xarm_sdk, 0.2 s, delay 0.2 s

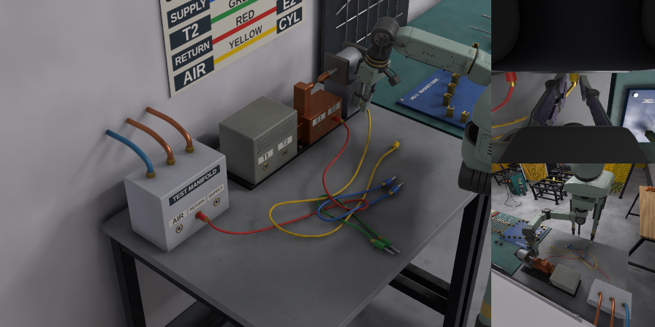R 726 -253 863, 21 0 -98, -2 -100 0, 23. Base. Camera -281 1348 2048, 55 -59 -60, -75 -66 -4
arm.set_servo_cartesian([726.4, -252.7, 863.1, 180.0, -12.2, -1.2])
arm.set_gripper_position(159)
base.move(0.0, 0.0, 0.0)

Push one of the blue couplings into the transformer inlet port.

arm.set_servo_cartesian([723.5, -253.5, 868.8, 180.4, -11.9, -1.7])
arm.set_gripper_position(212)
